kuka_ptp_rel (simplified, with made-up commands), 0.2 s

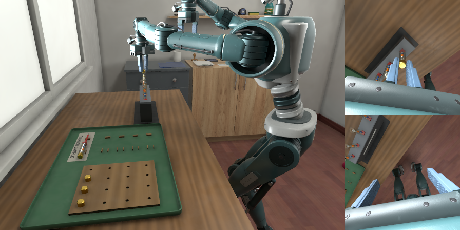R joints 103 10 -68 85 -78 115 -100, 416 -3 331, 0 0 -100, 0 -100 0, 110. L joints 94 9 -85 46 -91 97 -163, 608 98 186, 0 0 -100, -34 -94 0, 17. Torso joints 377. Base. Camera -187 1048 442, 51 -77 -38, -84 -55 0

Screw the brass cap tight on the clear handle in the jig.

L: PTP_REL {A1 -0.01, A2 0.07, A3 0.02, A4 0.14, A5 -0.03, A6 -0.03, A7 -0.06}
L: GRIP(31.7)
